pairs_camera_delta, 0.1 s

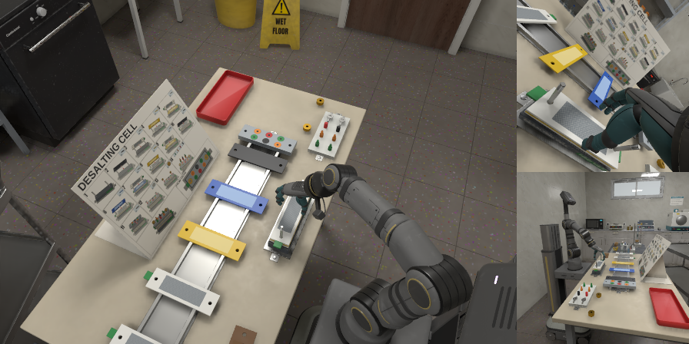R 92 94 1100, 1 60 80, -86 -40 31, 56, tips 13 4 105, 18 73 105, 4 73 106. Base. Camera 1033, 0 -60 -80

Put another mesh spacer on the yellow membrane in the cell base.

position x=-11 y=-22 z=-21 rotation rx=+0.3 ry=+7.1 rz=+9.5 grip=+8 thumb thumb_x=+0 thumb_y=-2 thumb_z=+0 index index_x=+0 index_y=+6 index_z=+0 middle middle_x=+0 middle_y=+6 middle_z=+0
